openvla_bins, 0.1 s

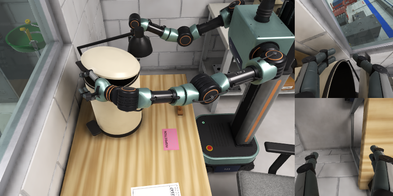R -68 -284 1468, 2 68 74, 3 73 -68, 126, tips 0 -75 146, 12 74 147, -12 74 147. L -253 -58 889, -80 -26 54, 4 -92 -39, 42, tips 0 31 145, 12 -29 147, -12 -29 147. Camera 985, -2 -68 -73

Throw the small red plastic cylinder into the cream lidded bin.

128 128 128 128 128 128 255 128 128 128 128 128 128 128 128 128 128 135 135 136 129 124 86 128 128 128 128 128 128 128 128 128
